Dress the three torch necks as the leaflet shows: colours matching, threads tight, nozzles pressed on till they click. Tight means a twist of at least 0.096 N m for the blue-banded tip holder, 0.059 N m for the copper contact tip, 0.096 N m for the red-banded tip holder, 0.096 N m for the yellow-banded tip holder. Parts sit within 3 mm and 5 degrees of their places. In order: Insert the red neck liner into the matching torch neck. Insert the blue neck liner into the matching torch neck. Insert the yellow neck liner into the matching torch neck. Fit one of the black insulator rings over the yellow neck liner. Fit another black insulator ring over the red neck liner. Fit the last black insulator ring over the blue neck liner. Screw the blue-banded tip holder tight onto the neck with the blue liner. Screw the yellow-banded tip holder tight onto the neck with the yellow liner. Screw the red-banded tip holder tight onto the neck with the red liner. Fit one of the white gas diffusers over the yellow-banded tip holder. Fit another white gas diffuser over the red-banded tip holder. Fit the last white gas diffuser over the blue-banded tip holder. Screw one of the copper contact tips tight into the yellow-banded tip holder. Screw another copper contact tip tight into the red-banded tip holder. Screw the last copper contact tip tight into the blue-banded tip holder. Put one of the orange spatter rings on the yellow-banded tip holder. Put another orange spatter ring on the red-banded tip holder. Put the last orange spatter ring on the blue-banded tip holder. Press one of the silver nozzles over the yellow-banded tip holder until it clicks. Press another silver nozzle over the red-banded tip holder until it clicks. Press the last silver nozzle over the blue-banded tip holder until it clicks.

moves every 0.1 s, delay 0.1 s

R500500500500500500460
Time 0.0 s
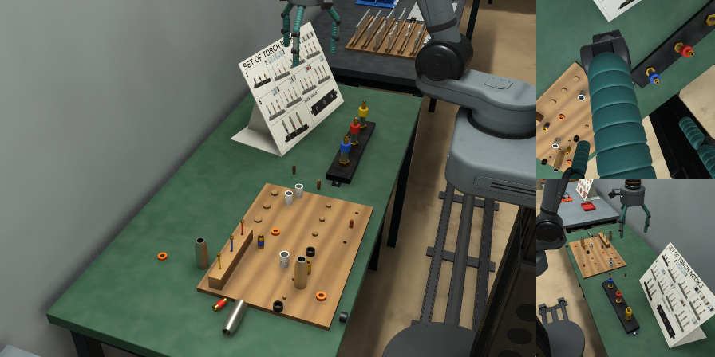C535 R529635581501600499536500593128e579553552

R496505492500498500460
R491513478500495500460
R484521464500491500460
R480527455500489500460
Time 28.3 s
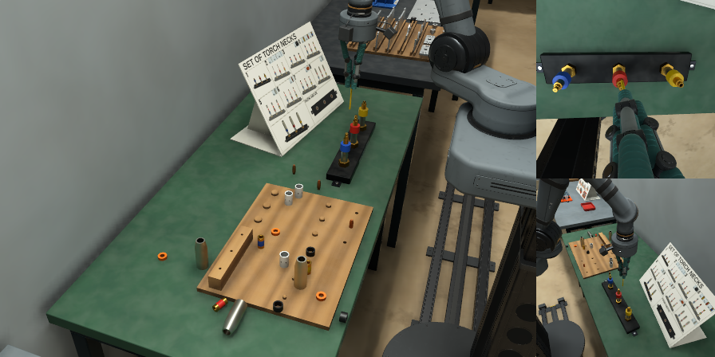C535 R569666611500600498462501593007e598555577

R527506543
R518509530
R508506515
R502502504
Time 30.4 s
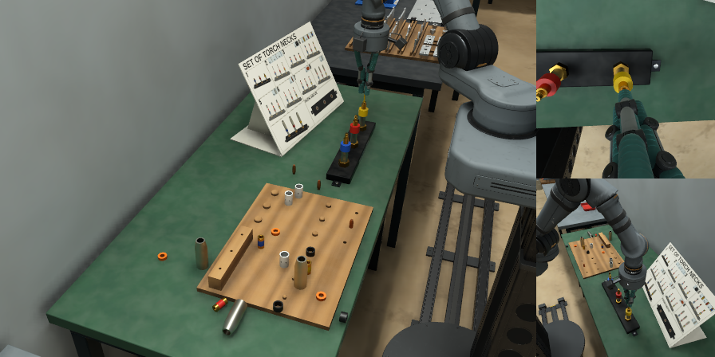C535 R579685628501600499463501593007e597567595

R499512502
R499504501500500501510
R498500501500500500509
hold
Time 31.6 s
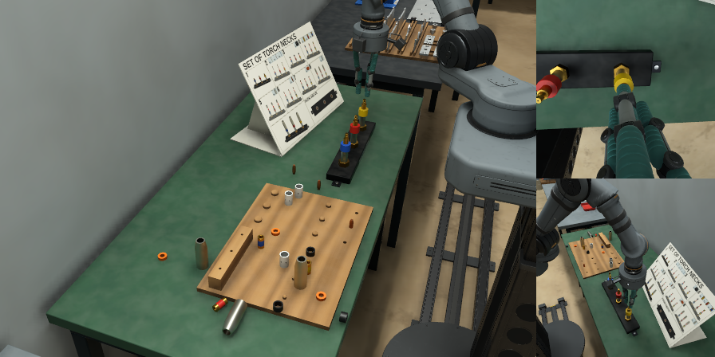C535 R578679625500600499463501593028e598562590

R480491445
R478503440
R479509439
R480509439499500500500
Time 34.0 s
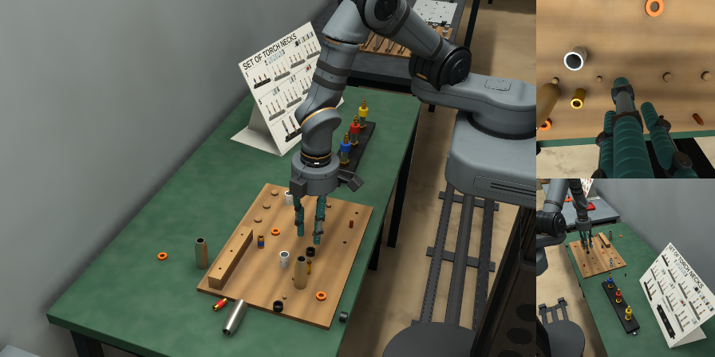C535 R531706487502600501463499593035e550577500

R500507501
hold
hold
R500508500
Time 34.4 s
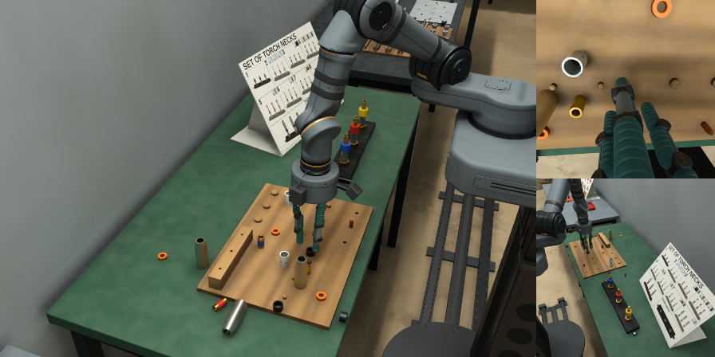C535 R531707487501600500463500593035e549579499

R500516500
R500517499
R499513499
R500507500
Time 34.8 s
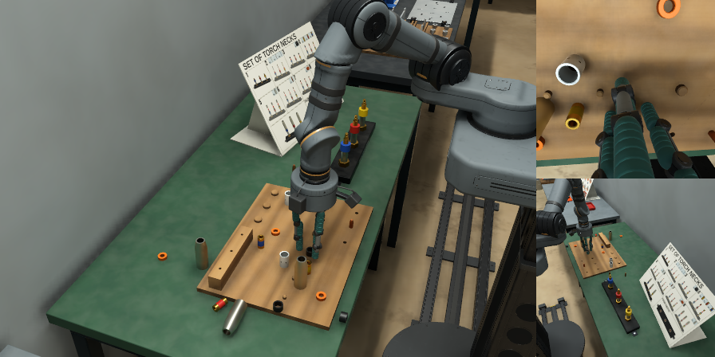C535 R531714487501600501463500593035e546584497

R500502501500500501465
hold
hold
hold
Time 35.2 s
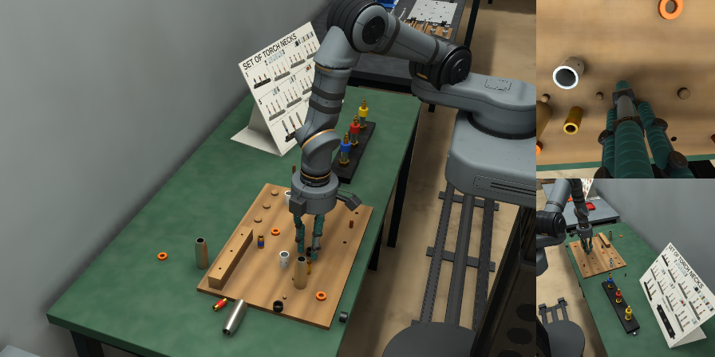C535 R531714487500600501463500593021e546584497

hold
hold
hold
hold
R502485504
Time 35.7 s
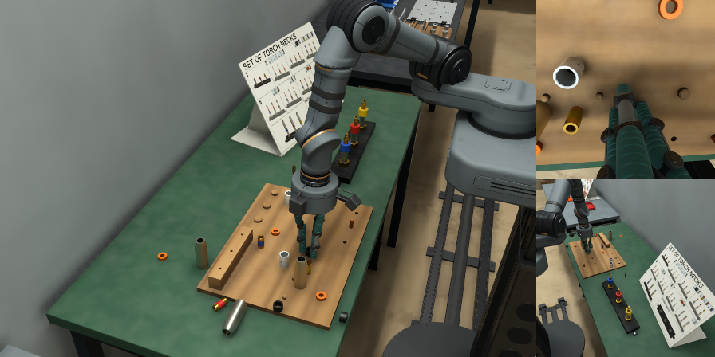C535 R531714487500600501463499593020e546584497

R504471512
R511470532
R518476551
R521480560
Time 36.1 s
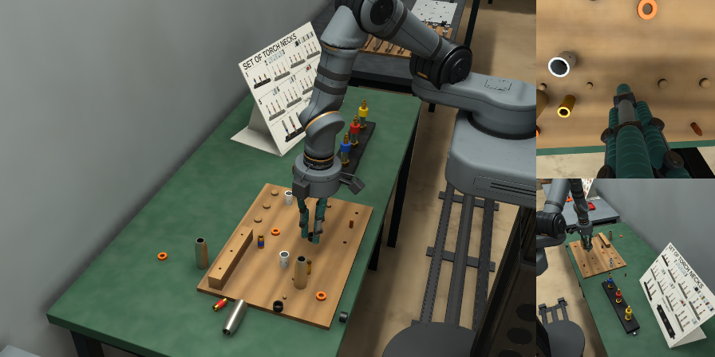C535 R534704496499600500462499593020e553573510

R521482562
R521483561
R521483561
R521482561e532487551
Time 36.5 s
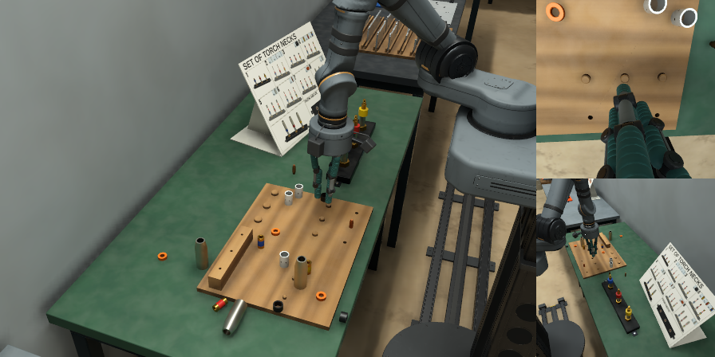C535 R543696523499600500462500593020e562564531

R521482562e538489551
R522482562e537489547
R522482561e535489542
R520482560e534489537
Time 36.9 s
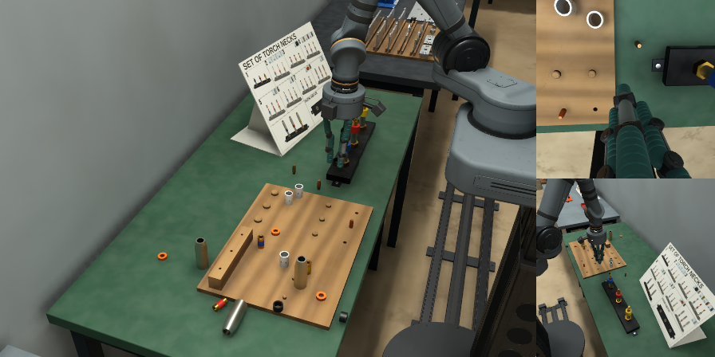C535 R553687550500600499463501593020e579559553

R520483561e534493535
R521483562
R522482562
R521482561
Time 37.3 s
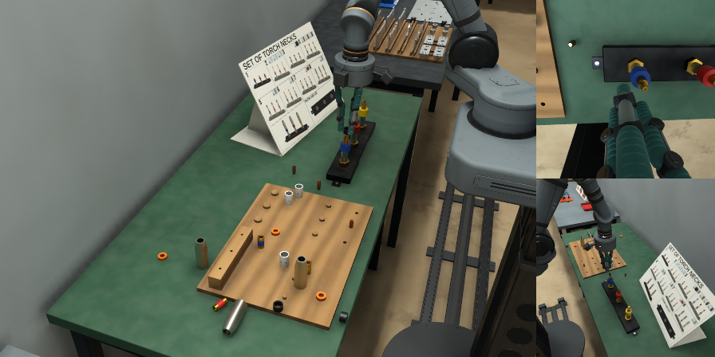C535 R562680577500600499462501593020e594556567

R520482561
R520483561
R521484561501500499500
R521487561
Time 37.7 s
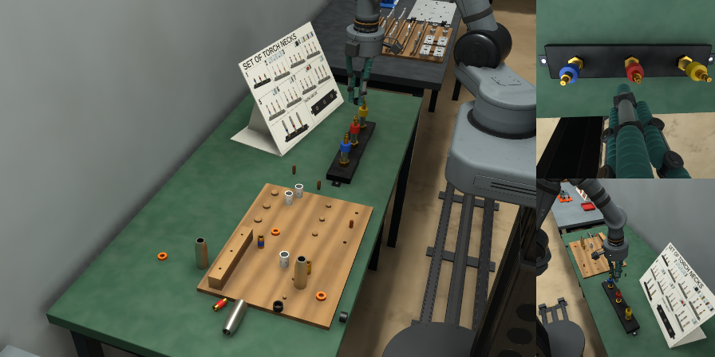C535 R571672603500600498462501593020e604557579

R519494558
R515512546
R509529530
R503535514
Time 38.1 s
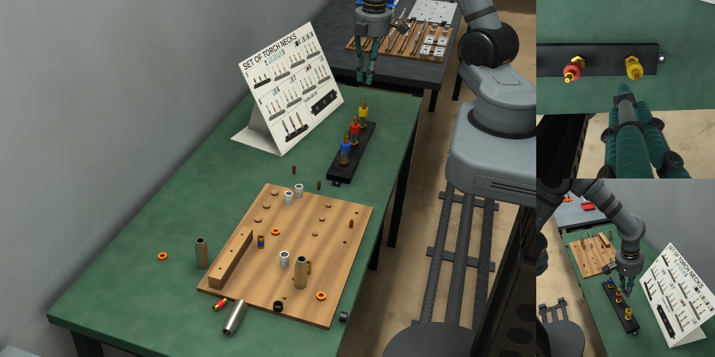C535 R579673626500600498463502593020e606564591

R500531504
R499518499
hold
R499500499
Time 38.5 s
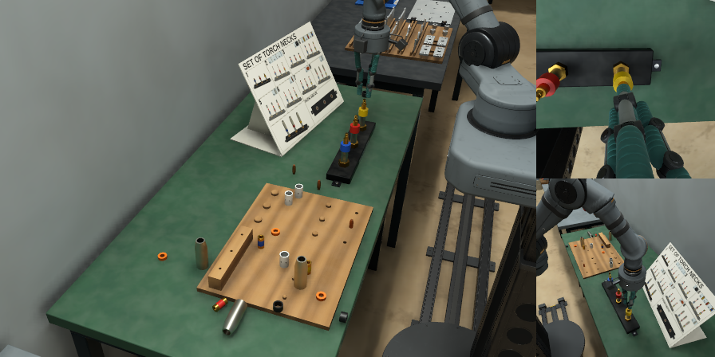C535 R579684628500600499462501593020e604567595

hold
hold
R500504500
R500507500
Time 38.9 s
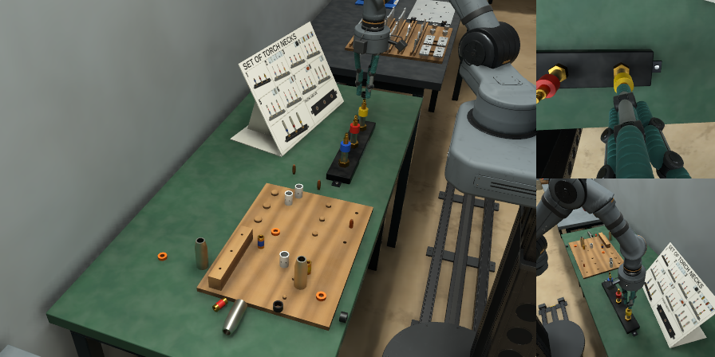C535 R579684628500600499462501593020e604568595

R500509500
R500509499
R500509500
R500508500
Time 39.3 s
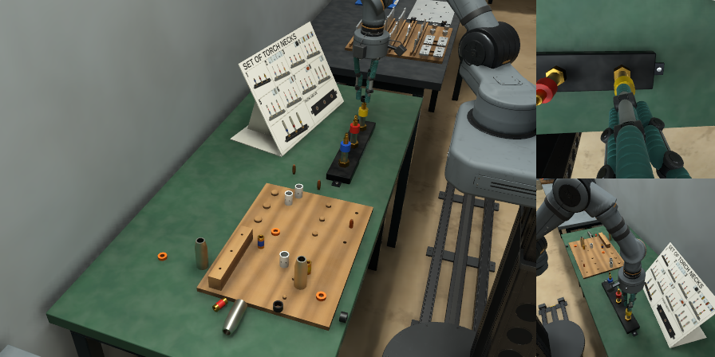C535 R579688628500600499463501593020e602570597

R500507500
R500506500
R500504500
hold
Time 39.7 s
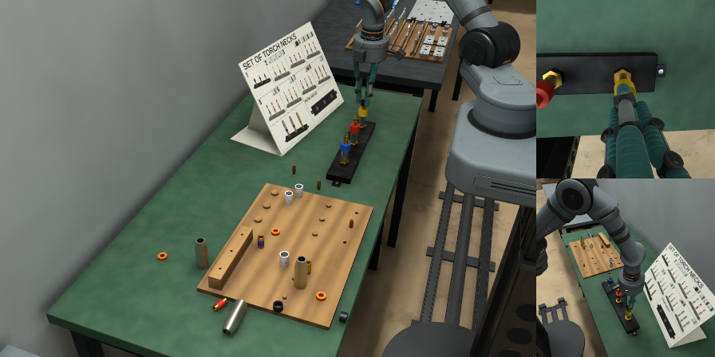C535 R579691628500600499463501593020e602571598

hold
hold
R500506500
R499511500
R499509500
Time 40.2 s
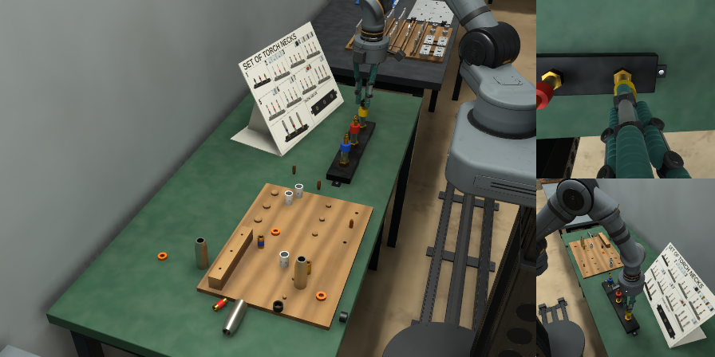C535 R579693628500600499462501593020e601573599

R499503500500500500510
R499501500500500500509
hold
hold
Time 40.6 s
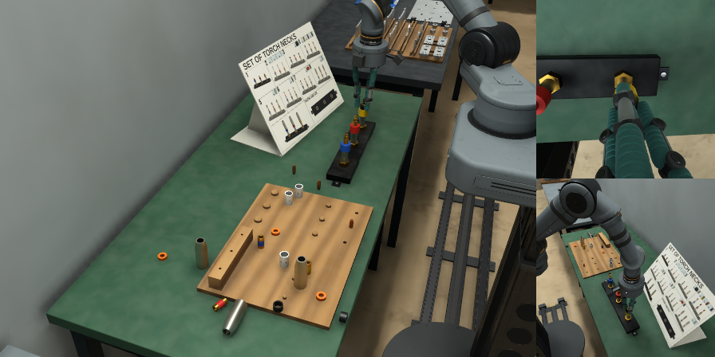C535 R579694628500600499463501593029e601573599

hold
hold
hold
hold
hold
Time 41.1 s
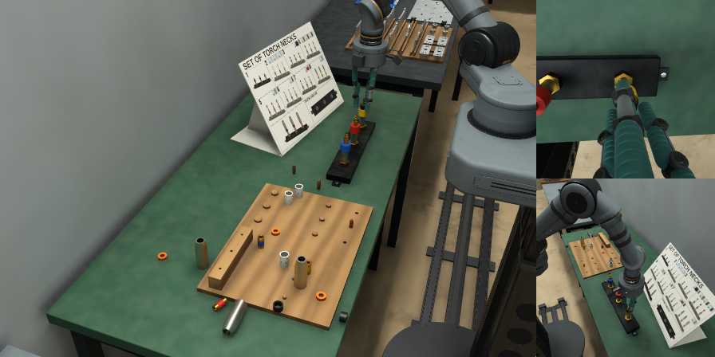C535 R579694628500600499463501593029e601573599

R501500500
hold
R501500500
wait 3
R500483500500500500506
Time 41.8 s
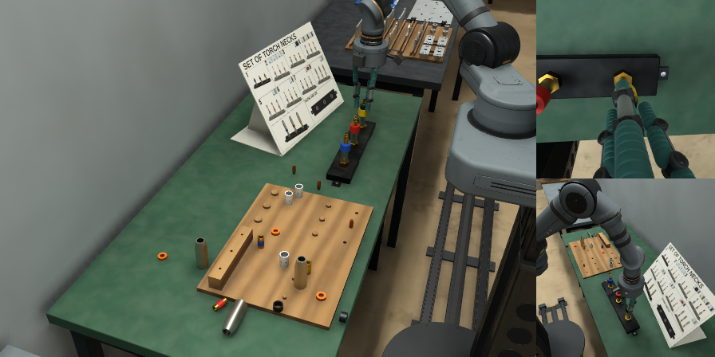C535 R579694628500600499463501593029e601573599

R499466498
R496458488
R491459475500501500500
R484475458
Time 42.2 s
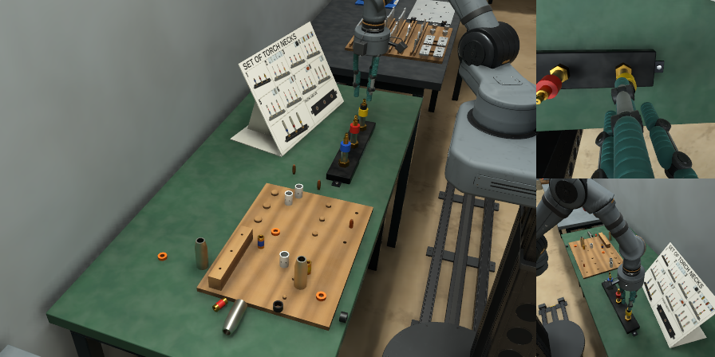C535 R578680624500600500463500593035e604563589

R479493444499502499500
R476503439499503499500e486491469
R476504438
R478504438499502500500
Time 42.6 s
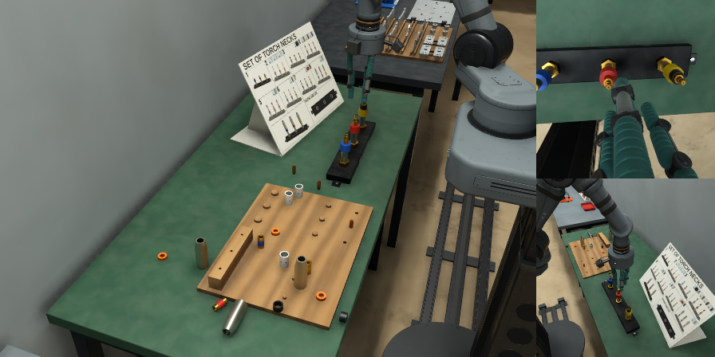C535 R569677601501600500466500594035e599557575

R477505438499503500500
R477505439499503500500
R477505439
R477504439499502501500
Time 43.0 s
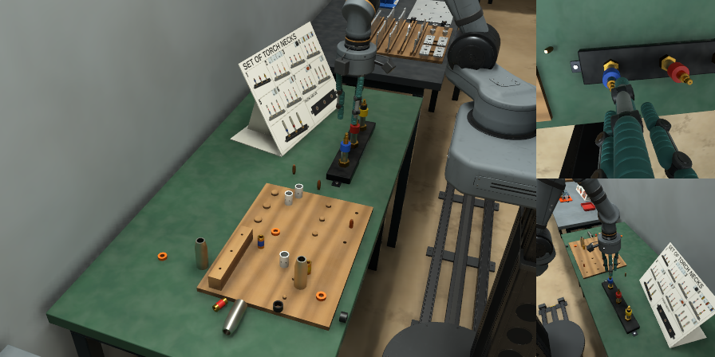C535 R559678574501600501470500595035e589555561

R478504438499503501500
R478505438499503500500
R477505439
R476505439498502500500
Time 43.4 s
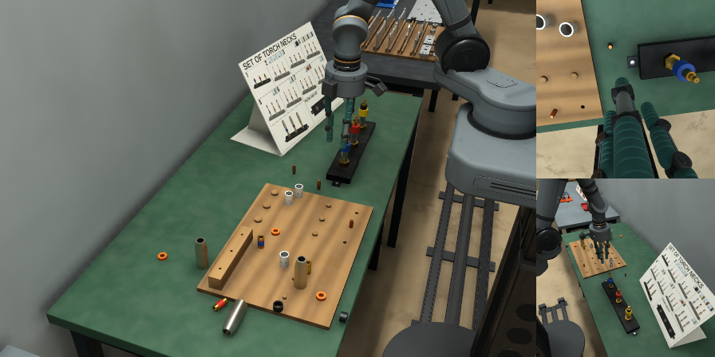C535 R550681547501600501473499596035e578556545

R477505439498502500500
R478504439499502500500
R477504438499503501500
R477504439499503501500e483511463
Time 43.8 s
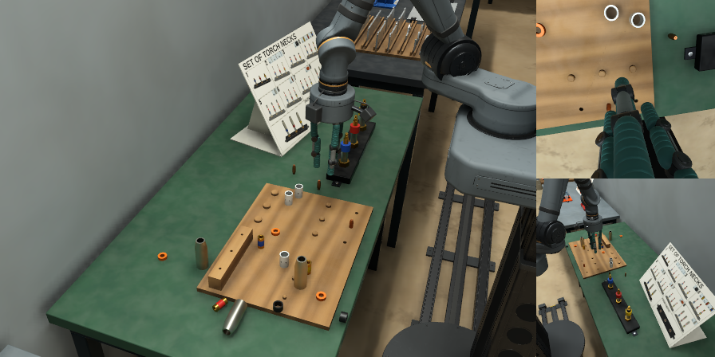C535 R540682520501600500476500597035e568559527

R478505439499502500500
R478505440499502500500
R476504439499502501500
R476504439500502501500
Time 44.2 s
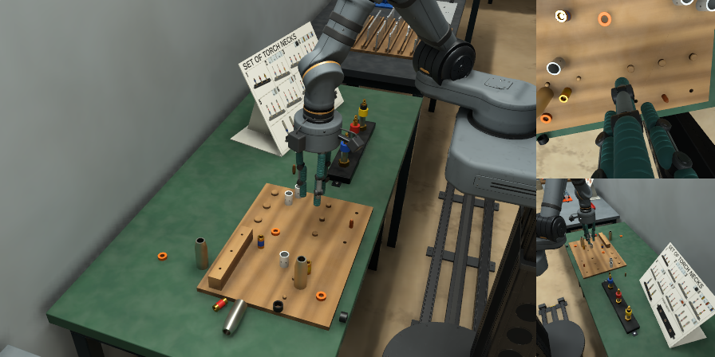C535 R530685493501600500480500598035e560565510

R477505439500502501500
R478505440499502501500
R478505441499503501500
R478511443
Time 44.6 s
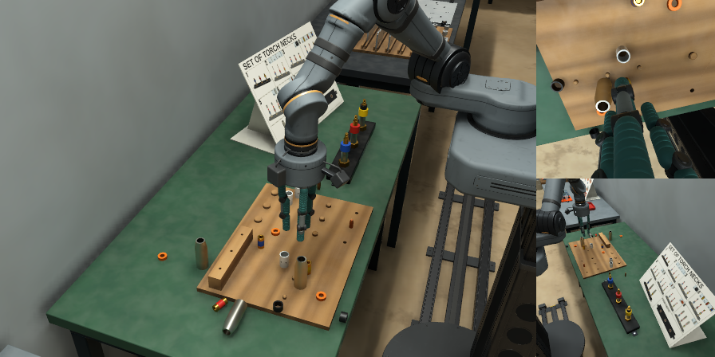C535 R520687466501600501484500599035e552574490

R480520448499502501500
R486529463
R491536479
R495536492
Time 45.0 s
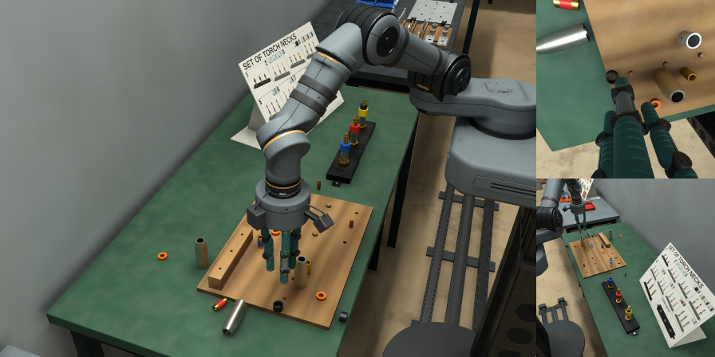C535 R513697446502600501487499599035e546588476

R497530498
R499518501
hold
R500500501
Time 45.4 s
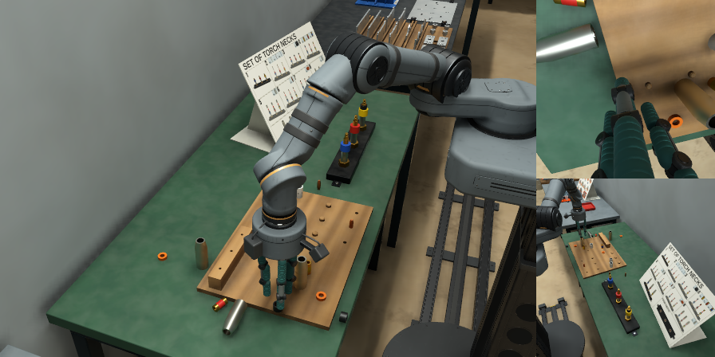C535 R512708445501600500486500599035e544594474

hold
R499501500500501500500
R499508501500503500500
R500515501500504500500
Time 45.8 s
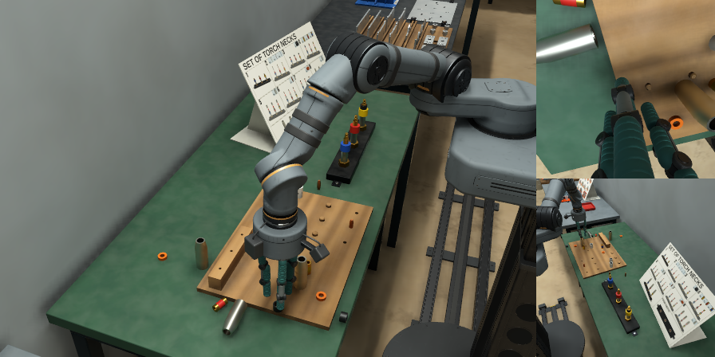C535 R512708445501600500488500599035e544595474

R500516500500503500500
R500513500500502500500
R500508500
R500503500500500500465
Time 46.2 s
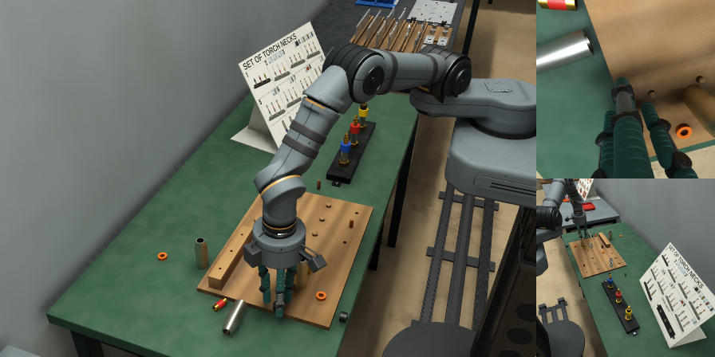C535 R512714445501600500492500600035e543599473

hold
hold
hold
hold
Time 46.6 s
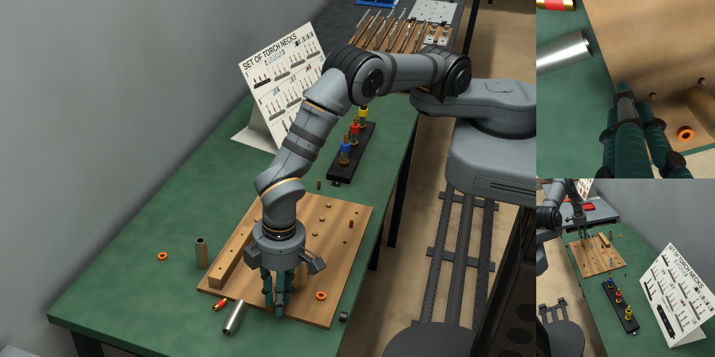C535 R512715445501600500492500600021e543599473

hold
hold
hold
R500483500
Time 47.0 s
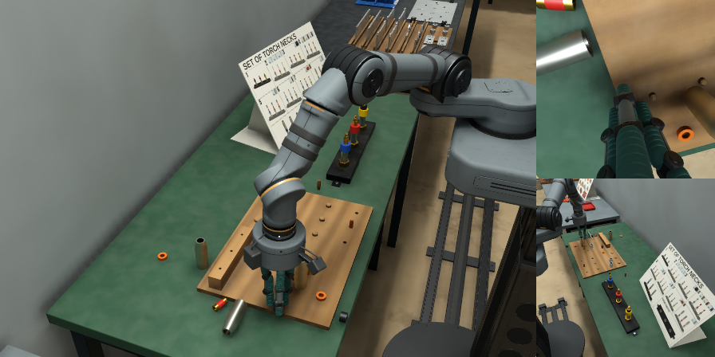C535 R512715445501600500492500600020e543599473

R500464501
R503450507
R507446517501499500500
R513458536501498500500
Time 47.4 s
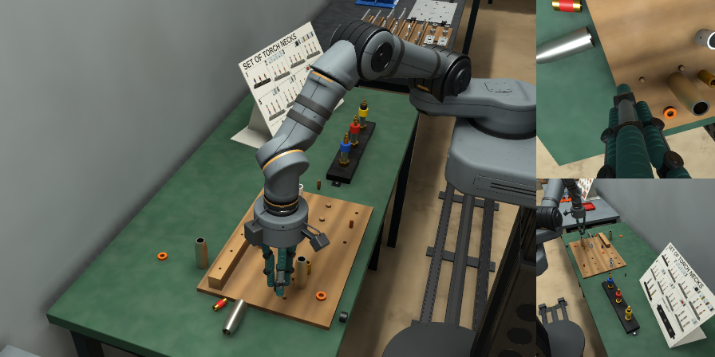C535 R513695448500600500491500600020e548584479

R520476553501497499500
R523488563500497498500
R523493565500497498500
R524495564501496499500e517483547
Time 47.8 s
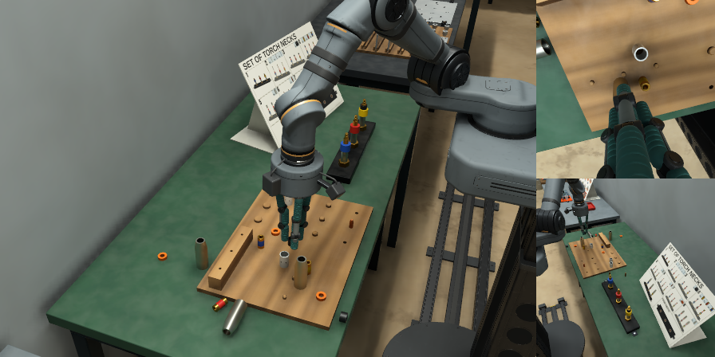C535 R522688473500600499487501599020e555570498

R524495563501496499500e518484546
R524494564500497499500
R524494563500497499500
R524495563501497499500
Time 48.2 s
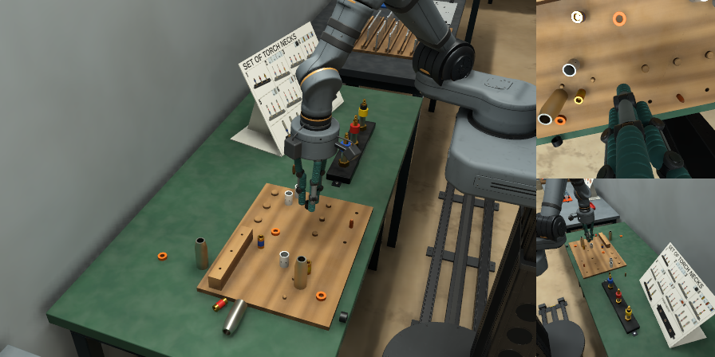C535 R532685501499600499481501598020e564563518

R524495563501497499500
R523494563501497499500
R523494563501496499500
R523494563501497499500
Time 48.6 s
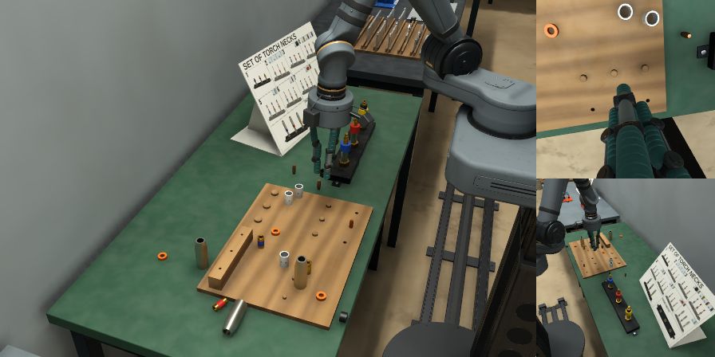C535 R543682529500600499476501597020e573558537

R523495563501497499500
R523495562501497500500
R523494563501497500500
R524494563501496499500
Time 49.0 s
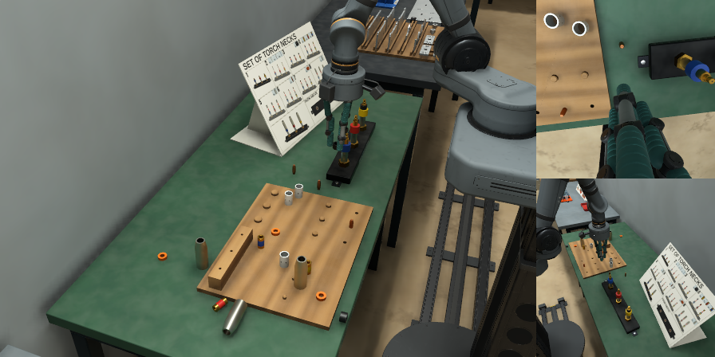C535 R553680556500600499471501596020e584556554

R523494563501496499500
R522494563501497500500
R522495562501497500500
R522498561502497500500
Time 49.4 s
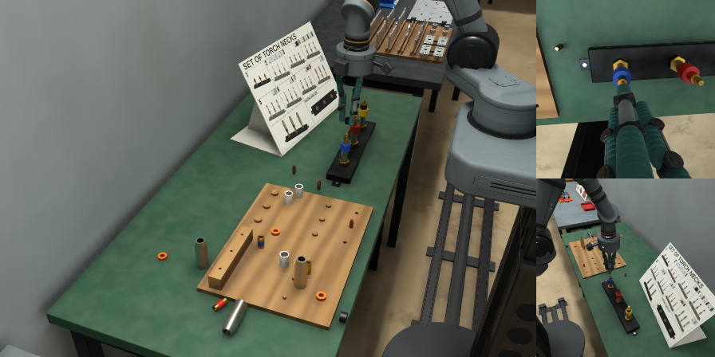C535 R563677584500600498466502594020e595556569

R521504556502497499500
R514513539
R507520523501499500500
R502515509
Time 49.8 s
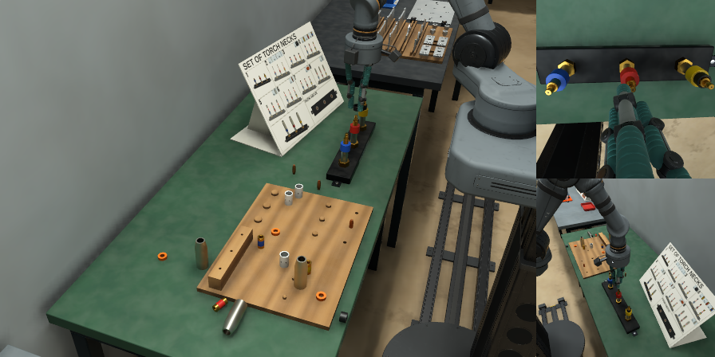C535 R570682602501600498463502593020e597561580

R500505502
hold
hold
hold
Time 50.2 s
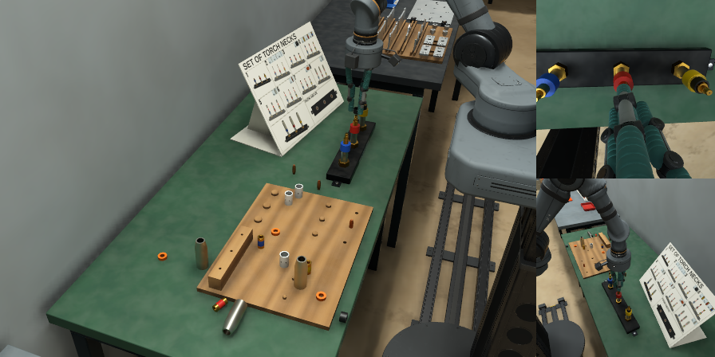C535 R570684602500600499463501593020e596561581

hold
R499500500
R499500500
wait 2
R500504500
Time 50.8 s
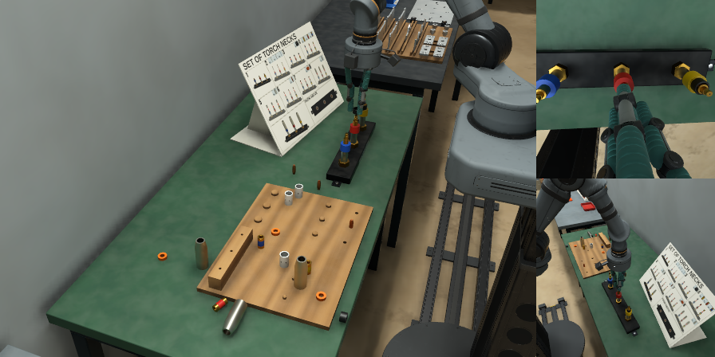C535 R570684602500600499463501593020e596561581

R500507500
R500509500
R500509500
R500508500
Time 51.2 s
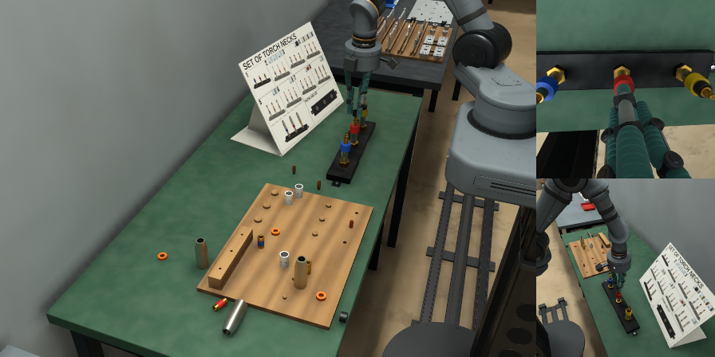C535 R570687602500600499463501593020e594563583

R500508500
R500508500
R500506500
R500503500
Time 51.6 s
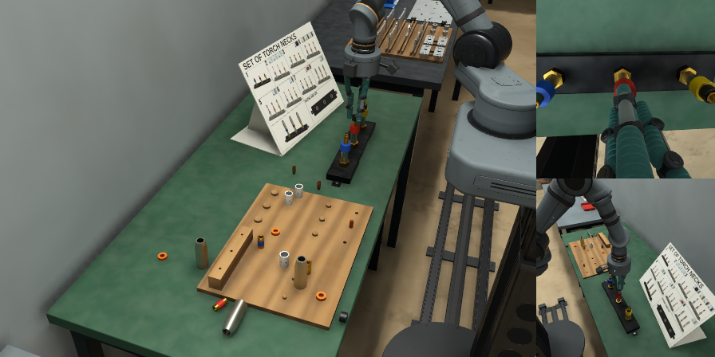C535 R570690602500600499463501593020e593565584

hold
hold
R500506500
R499512500
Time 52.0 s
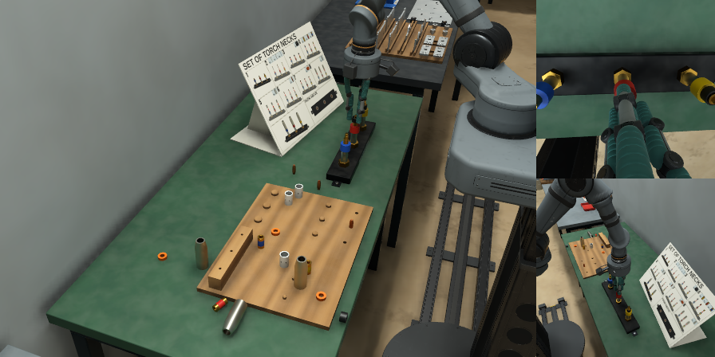C535 R570691602500600499463501593020e592566585

R499509500
R499502500500500500510
R499501500500500500509
hold
